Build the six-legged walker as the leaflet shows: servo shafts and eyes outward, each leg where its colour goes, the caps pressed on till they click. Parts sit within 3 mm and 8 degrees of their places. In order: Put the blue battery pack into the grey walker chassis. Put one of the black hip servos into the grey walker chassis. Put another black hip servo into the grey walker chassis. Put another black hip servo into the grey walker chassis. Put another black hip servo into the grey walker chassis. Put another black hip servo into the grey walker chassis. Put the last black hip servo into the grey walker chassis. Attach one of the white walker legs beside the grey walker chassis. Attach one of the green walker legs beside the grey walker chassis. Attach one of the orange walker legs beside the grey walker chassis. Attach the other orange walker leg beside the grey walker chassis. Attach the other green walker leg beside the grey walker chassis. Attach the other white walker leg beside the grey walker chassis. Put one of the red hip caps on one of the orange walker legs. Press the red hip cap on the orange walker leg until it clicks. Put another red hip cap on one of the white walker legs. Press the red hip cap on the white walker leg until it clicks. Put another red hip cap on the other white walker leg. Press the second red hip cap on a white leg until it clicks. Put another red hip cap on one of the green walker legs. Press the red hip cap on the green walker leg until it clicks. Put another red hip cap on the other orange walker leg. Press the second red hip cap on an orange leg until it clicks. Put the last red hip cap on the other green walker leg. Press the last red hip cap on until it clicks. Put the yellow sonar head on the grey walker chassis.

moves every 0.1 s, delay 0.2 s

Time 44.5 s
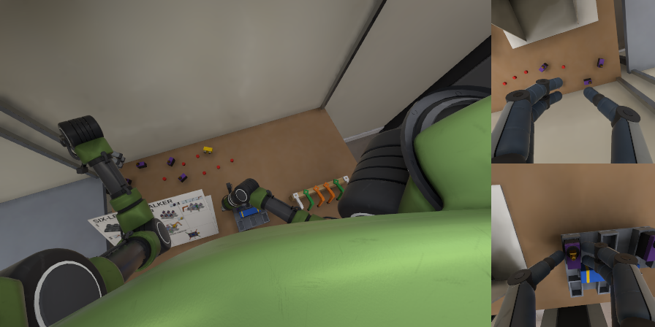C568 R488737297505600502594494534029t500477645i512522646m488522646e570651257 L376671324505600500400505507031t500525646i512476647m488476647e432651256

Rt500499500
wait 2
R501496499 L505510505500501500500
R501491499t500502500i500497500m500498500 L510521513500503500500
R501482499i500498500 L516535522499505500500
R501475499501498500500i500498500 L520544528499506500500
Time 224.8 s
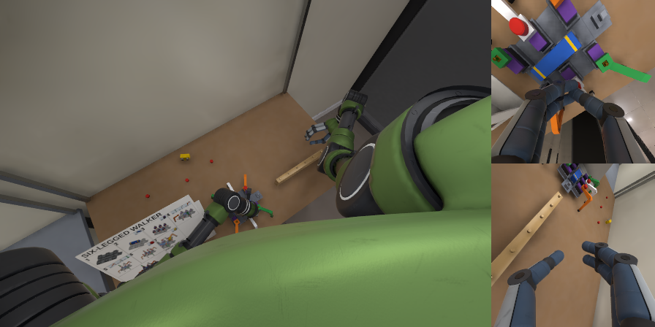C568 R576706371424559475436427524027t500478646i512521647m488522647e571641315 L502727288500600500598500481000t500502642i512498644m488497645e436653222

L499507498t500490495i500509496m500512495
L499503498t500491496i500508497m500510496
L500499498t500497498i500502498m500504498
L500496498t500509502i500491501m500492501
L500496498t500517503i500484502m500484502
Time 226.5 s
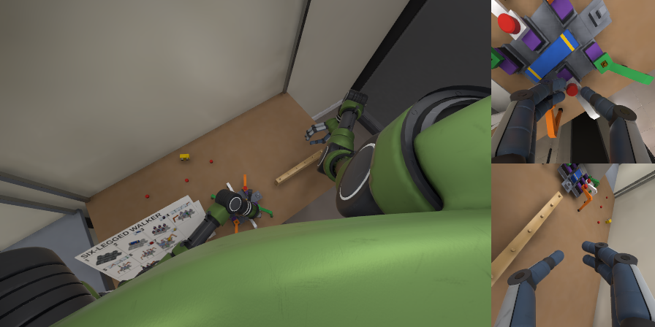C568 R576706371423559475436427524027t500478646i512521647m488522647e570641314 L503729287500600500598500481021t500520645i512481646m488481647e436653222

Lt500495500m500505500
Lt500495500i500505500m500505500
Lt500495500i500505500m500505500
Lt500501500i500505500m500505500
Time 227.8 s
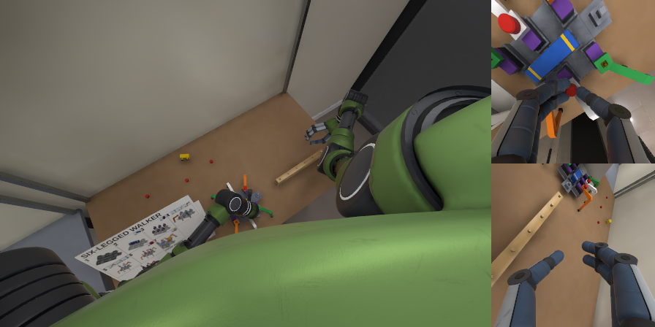C568 R576706371423559475436427524027t500478646i512521647m488522647e570641314 L503729287500600500598500481008t500513645i512487646m488487646e436653222

L499499498
hold
hold
hold
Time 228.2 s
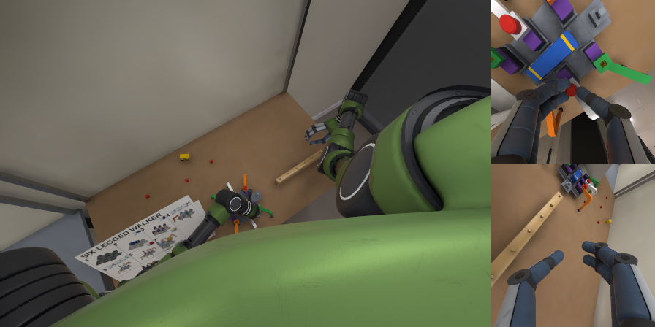C568 R576706371423559475436427524027t500478646i512521647m488522647e570641314 L503729287500600500598500481008t500513645i512487646m488487646e436653222

L500501499
L500502499t500494498i500505498m500505498
Lt500498499i500502499m500502499
Lt500501500i500499500m500499500
L499500499t500502500i500498500m500498500
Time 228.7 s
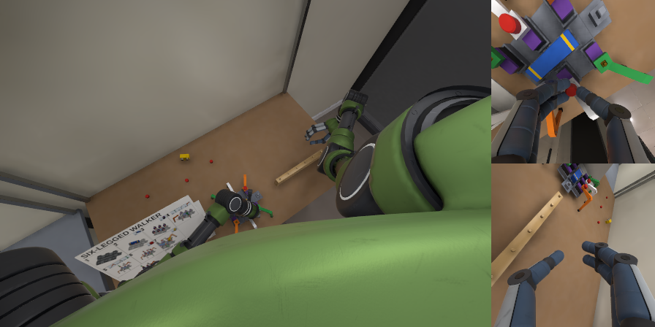C568 R576706371423559475436427524027t500478646i512521647m488522647e570641314 L503729287500600500598500481008t500513645i512487646m488487646e436653222

Lt500503500i500497500m500497500
Lt500504500i500496500m500496500
Lt500505500i500496500m500495500
Lm500497500
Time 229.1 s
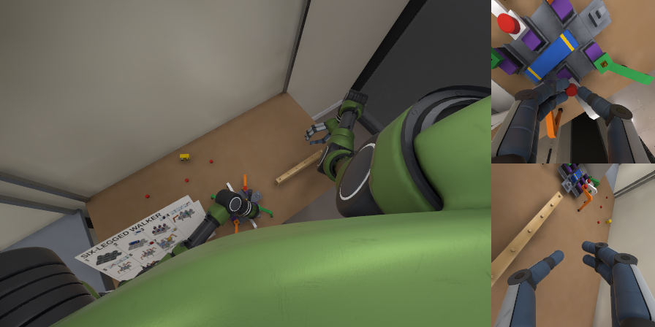C568 R576706371423559475436427524027t500478646i512521647m488522647e570641314 L503729287500600500598500481013t500516645i512485647m488485647e436653222

Li500498500
hold
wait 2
L500496499
L500493499t500503500i500497500m500497500
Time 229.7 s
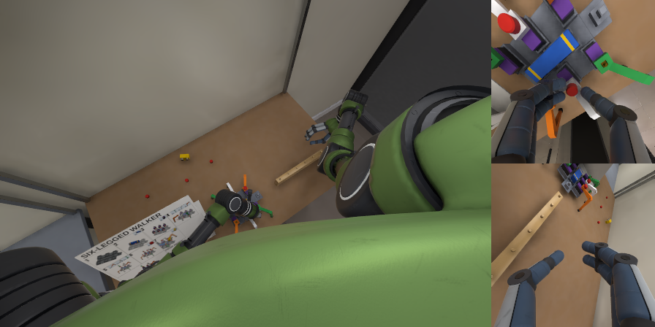C568 R576706371423559475436427524027t500478646i512521647m488522647e570641314 L503729287500600500598500481021t500520645i512481647m488481647e436653222

L499486499
L498479499t500502500i500498500
L495471502500503501500
L489467506500507503500
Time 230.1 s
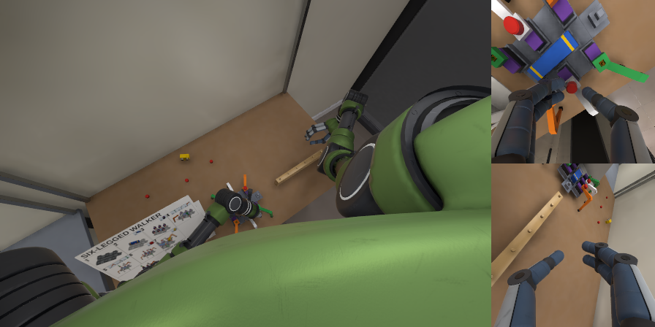C568 R576706371423559475436427524027t500478646i512521647m488522647e570641314 L502725287500600500598500481026t500523645i512479647m488479647e435653221

L473470516500511505500
L456477526500513508500
L441487535500513509500
L432496540500513510500
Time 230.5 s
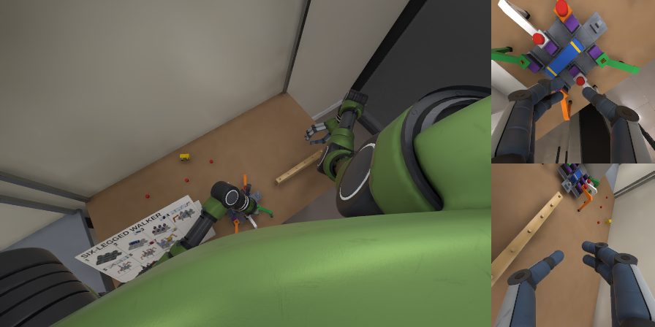C568 R576706371423559475436427524027t500478646i512521647m488522647e570641314 L495715292495600501596505471027t500523645i512479647m488478647e437654222

L428503541500513510500
L426507541500513510500
L425509540500513510500
L424511538501513510500
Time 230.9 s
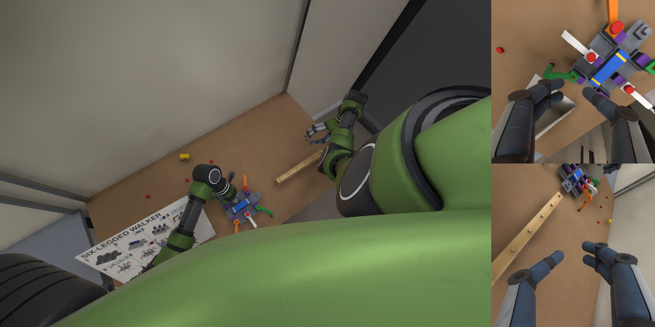C568 R576706371423559475436427524027t500478646i512521647m488522647e570641314 L471715305485599502589514456027t500523645i512479647m488478647e443654228

L424513534501514510500
L422515529502516509500
L420515520504519508500
L417515510505522506500
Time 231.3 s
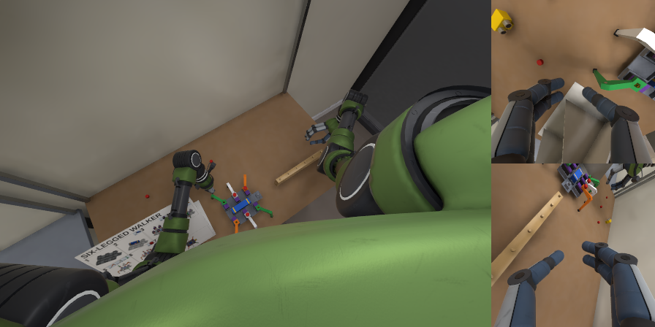C568 R576706371423559475436427524027t500478646i512521647m488522647e570641313 L444719318476597506579523443027t500523645i512479647m488478647e444654238

L416513499504526505500
L415511491502530504500
L415509485499532502500
L416508482495533500500
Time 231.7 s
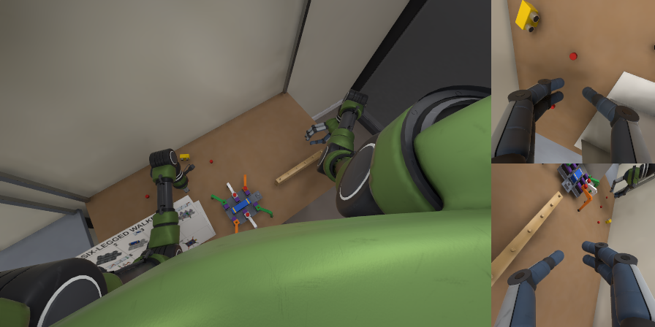C568 R576706371423559475436427524027t500478646i512521647m488522647e570641313 L412724319475595520554530421027t500523645i512479647m488478647e443654240

L417509480490534496500
L420512480485534494500
L433518483482532492500
L449523486482528492500
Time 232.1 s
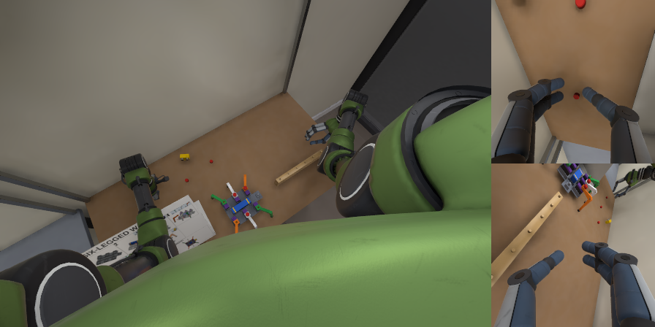C568 R576706371423559475436427524027t500478646i512521647m488522647e570641314 L385728313489598516520518404027t500523645i512479647m488478647e435653248

L469525490485522493500
L484523493489515495500
L494521496494509498500
L498518497
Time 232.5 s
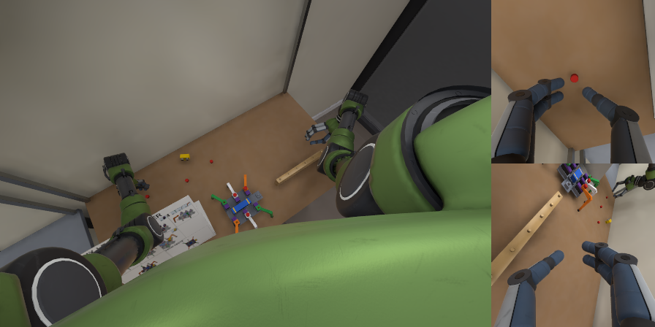C568 R576706371424559475436427524027t500478646i512521647m488522647e571641313 L375736309500600501496501400027t500523645i512479647m488478647e424648261

L500514498
L500509499500500500500
L500506499
hold
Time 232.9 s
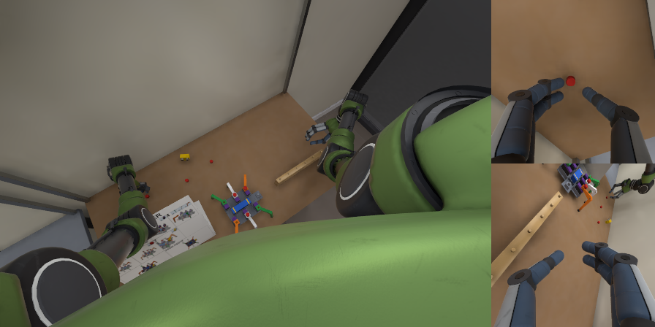C568 R576706371423559475436427524027t500478646i512521647m488522647e570641313 L374741309500600500494500400027t500523645i512479647m488478647e422646264

hold
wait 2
L500502500
L500505501501500500500
L500508502
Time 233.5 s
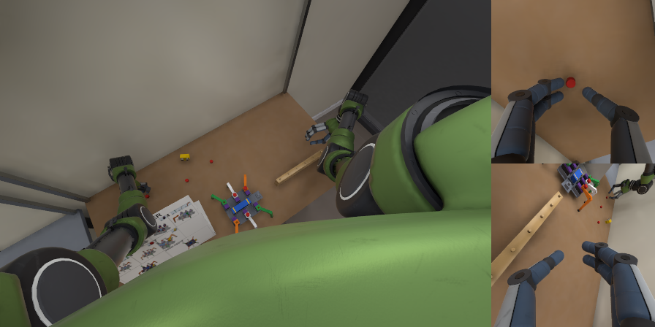C568 R576706371424559475436427524027t500478646i512521647m488522647e570641313 L374742309500600500494500400027t500523645i512479647m488478647e421646265

L500510501
L500512500
L500512498t500496500i500504500m500504500
L500509499t500495500i500505500m500505500
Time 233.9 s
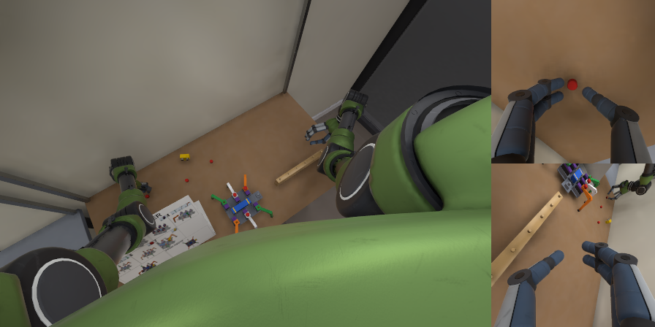C568 R576706371424559475436427524027t500478646i512521647m488522647e570641313 L374745310500600500494500400027t500523645i512479647m488478647e419644267

L500506498i500505500m500505500
L500503499t500495500i500505500m500505500
Lt500495500i500505500m500505500
Li500505500m500505500
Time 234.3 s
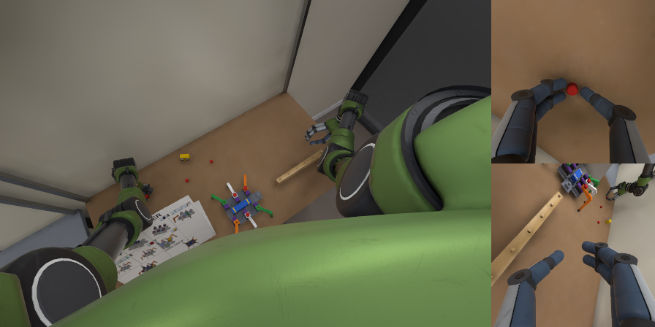C568 R576706371424559475436427524027t500478646i512521647m488522647e570641313 L374748310500600500494500400016t500517645i512484647m488484647e418643269

Lt500495500i500505500m500505500
Lt500501500i500506500m500506500
Lt500498499i500502499m500502499
L500498498t500494497i500504498m500504498
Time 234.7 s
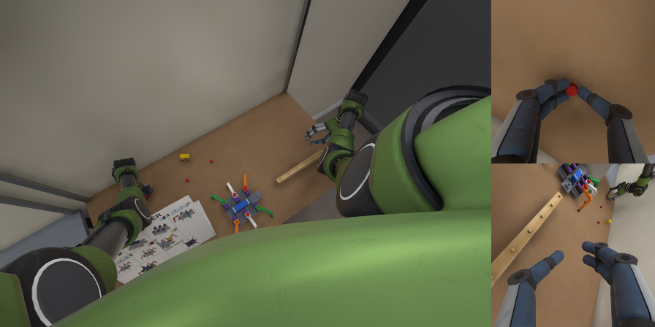C568 R576706371423559475436427524027t500478646i512521647m488522647e570641313 L374748310500600500494500400010t500515646i512488647m488488647e418643270

L500495498t500490496i500505497m500504497
L500487498m500505497
L500480499i500506498m500506498
L503474500502497500500
